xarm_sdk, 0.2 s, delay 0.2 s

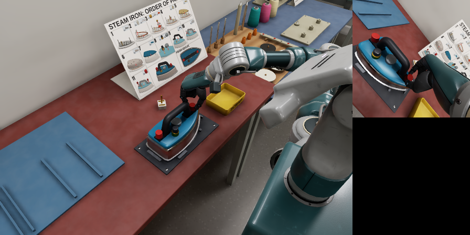R 418 -245 105, 0 -1 -100, 98 20 0, 7, tips 16 32 124, 16 63 125, 7 45 65, -10 42 57, -22 42 52. Base. Camera 113 308 707, 38 -57 -72, -83 -56 0
arm.set_servo_cartesian([418.3, -244.9, 104.9, -179.9, 0.6, 101.5])
arm.set_gripper_position(64)
arm.move_thumb(15.6, 31.6, 124.4)
arm.move_index(15.6, 62.8, 125.0)
arm.move_middle(6.9, 44.8, 64.5)
arm.move_ring(-10.3, 42.3, 57.3)
arm.move_little(-21.9, 41.6, 52.0)
base.move(0.0, 0.0, 0.0)

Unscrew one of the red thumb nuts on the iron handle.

arm.set_servo_cartesian([418.2, -244.3, 103.7, -180.0, 0.6, 101.5])
arm.set_gripper_position(0)
arm.move_thumb(15.7, 38.2, 122.4)
arm.move_index(15.6, 57.5, 124.1)
arm.move_middle(6.0, 44.8, 64.4)
arm.move_ring(-10.1, 43.1, 56.9)
arm.move_little(-21.2, 41.7, 51.8)
base.move(-0.1, 0.0, 0.0)
